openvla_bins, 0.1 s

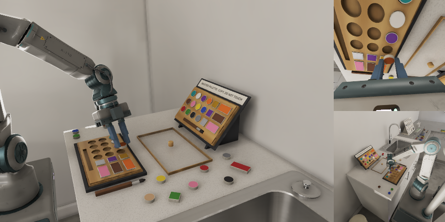R -147 102 829, 33 94 5, 72 -28 64, 27. Base. Camera 447, -4 -93 -36

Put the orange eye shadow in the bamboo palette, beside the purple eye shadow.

127 131 130 128 128 128 54 128 128 128
